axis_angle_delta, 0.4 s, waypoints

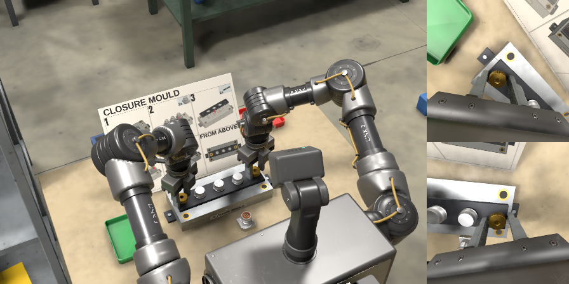R 533 -175 932, 0 0 -100, 28 -96 0, 41. L 542 66 933, 0 0 -100, 48 -87 0, 41. Base. Camera -491 430 2299, 63 -29 -72, -44 -90 -3

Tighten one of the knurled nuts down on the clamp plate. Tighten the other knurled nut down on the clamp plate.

right position: 0.0 0.1 0.0; rotation: 0.00 0.00 1.00 55.8
left position: 0.0 0.1 0.0; rotation: 0.00 0.00 1.00 55.8
base: 0.0 0.0 0.0
